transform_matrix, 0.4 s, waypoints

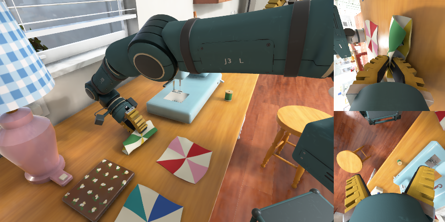R 464 21 314, 0 0 -100, 0 100 0, 87. L 457 480 29, -59 -54 -60, 50 34 -80, 1. Camera -21 513 402, 81 -21 -54, -28 -96 -4
right matrix: -1.000 0.000 0.000 0.464 0.000 1.000 0.000 0.021 0.000 0.000 -1.000 0.314; gripper: 0.087
left matrix: -0.638 0.495 -0.590 0.457 0.767 0.339 -0.545 0.480 -0.070 -0.800 -0.596 0.029; gripper: 0.001

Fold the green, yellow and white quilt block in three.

stay
